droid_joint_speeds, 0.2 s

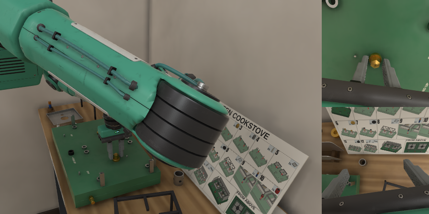R joints 58 65 -89 133 -152 67 -107, 479 -254 276, 54 7 -84, 13 -99 0, 110. L joints 27 17 -75 104 30 -94 -15, 354 -14 85, 0 -1 -100, -100 1 0, 29. Torso joints 888. Base. Camera 32 -901 717, 45 79 -42, 87 -48 3

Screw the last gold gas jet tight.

[0.00, 0.00, 0.00, 0.00, 0.00, 0.00, 0.00, 0.00, 0.00, 0.00, 0.01, 0.01, 0.00, -0.01, 0.02, 0.74, 0.000, 0.000, 0.000, 0.00]
